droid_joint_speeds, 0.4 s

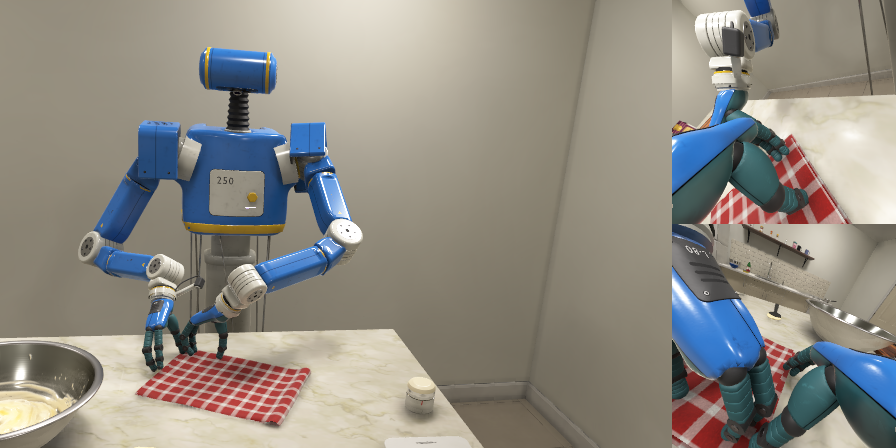R joints -2 32 -30 119 -8 -65 78, 494 -168 20, 26 29 -92, 88 -46 11, 96, tips 16 -9 124, 21 102 125, 4 103 125. L joints 54 20 -64 74 91 -66 -67, 475 -84 22, 0 0 -100, 46 89 0, 54, tips 15 -12 124, 21 -81 126, 4 -82 125. Torso joints 763. Base. Camera 1777 -112 672, -94 24 -23, 22 97 8

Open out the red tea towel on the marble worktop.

[-0.01, 0.00, 0.00, -0.01, -0.01, 0.02, 0.00, 0.02, 0.001, 0.005, -0.001, 0.000, 0.000, 0.000, 0.000, 0.000, 0.000, -0.02, -0.01, -0.01, -0.02, -0.01, 0.02, 0.00, 0.44, 0.000, 0.000, 0.000, 0.000, 0.000, 0.000, 0.000, 0.000, 0.000, 0.000, 0.000, 0.000, 0.000]
